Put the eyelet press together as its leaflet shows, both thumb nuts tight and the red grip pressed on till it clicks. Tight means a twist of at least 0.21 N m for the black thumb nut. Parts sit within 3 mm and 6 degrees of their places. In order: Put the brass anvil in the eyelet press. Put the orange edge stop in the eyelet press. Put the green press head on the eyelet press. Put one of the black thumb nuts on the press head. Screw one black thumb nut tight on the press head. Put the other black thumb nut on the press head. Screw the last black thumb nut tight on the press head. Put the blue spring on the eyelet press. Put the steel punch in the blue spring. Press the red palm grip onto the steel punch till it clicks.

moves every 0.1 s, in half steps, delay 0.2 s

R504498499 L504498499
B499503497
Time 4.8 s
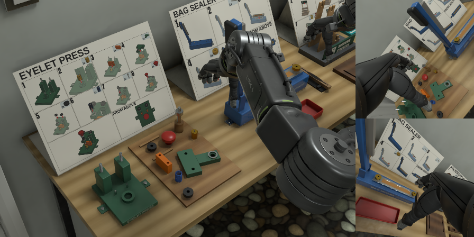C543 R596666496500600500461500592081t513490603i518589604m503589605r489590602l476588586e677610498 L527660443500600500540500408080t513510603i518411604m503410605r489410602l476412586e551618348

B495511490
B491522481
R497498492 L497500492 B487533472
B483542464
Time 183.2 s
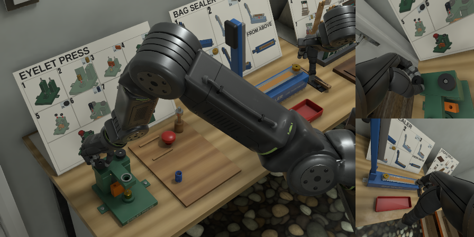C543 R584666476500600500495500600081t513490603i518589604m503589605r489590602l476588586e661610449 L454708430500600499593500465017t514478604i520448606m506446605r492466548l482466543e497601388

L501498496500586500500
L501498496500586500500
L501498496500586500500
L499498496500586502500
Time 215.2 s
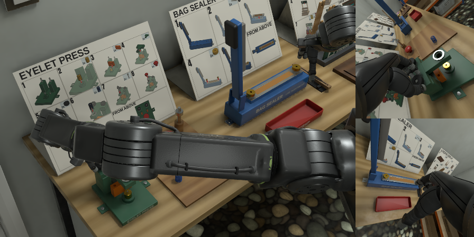C543 R584666476500600500495500600081t513490603i518589604m503589605r489590602l476588586e662610449 L454709429500600500427500432023t516480605i521444605m504444606r492464547l482465543e483632370

Lt498504500r500501504l500501503
Lm501499500l501501505
Lt499499500r500500502
L504498499500496500500l501501503
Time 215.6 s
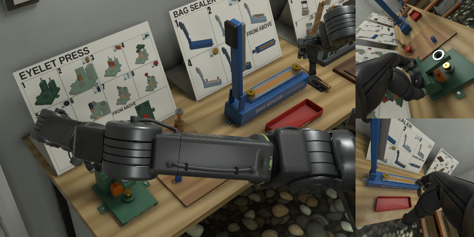C543 R584666476500600500495500600081t513490603i518589604m503589605r489590602l476588586e662610449 L454709429500600500427500432039t513487604i520435605m505435605r492466551l482467546e483632370

L504498499500480500500r500500502
L504498499500458502500l500500501
L504496499500428502500r500500502
L502496498502402502500
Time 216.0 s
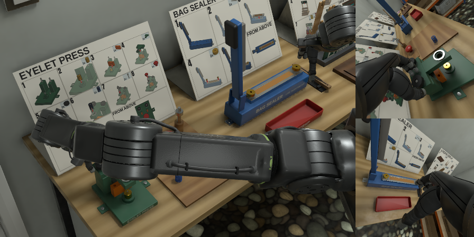C543 R584666476500600500495500600081t513490603i518589604m503589605r489590602l476588586e661610449 L454709429500600499429500430038t513486604i520435605m505435605r492466553l482468549e483632370

L502496498502386500500r500500502
L501498496502378500500
L502498498500376500500
L502498498500376500500
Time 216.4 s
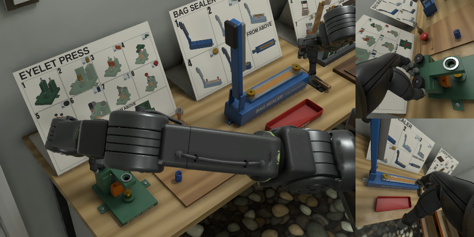C543 R584666476500600500495500600081t513490603i518589604m503589605r489590602l476588586e662610449 L454709430500600500471500404038t512486604i520435605m505435605r492466555l482467550e486621365

L502498498500376500500
L502496498500376502500
L502498498500376502500e529446604
L502500498500376502500
